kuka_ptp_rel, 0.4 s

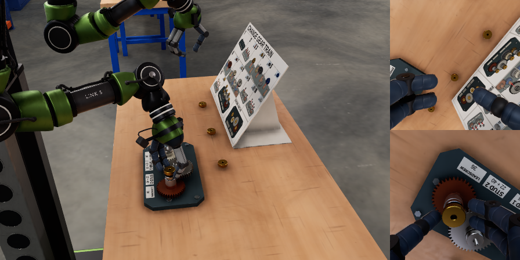R joints -29 -22 112 -40 -85 -98, 332 -159 84, -1 0 -100, -63 78 0, 33, tips 0 -26 145, 12 24 147, -12 24 146. L joints -11 -10 131 -26 -89 -145, 418 202 252, 0 0 -100, 85 52 0, 38, tips 0 28 130, 12 -27 130, -12 -27 131. Torso joints 845. Base. Camera 327 -951 698, 8 84 -53, 99 -10 -2

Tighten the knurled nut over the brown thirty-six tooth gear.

R: PTP_REL {A1 9.08, A2 -5.07, A3 3.33, A4 20.17, A5 24.76, A6 -44.79}
R: GRIP(33.2)
L: GRIP(37.3)
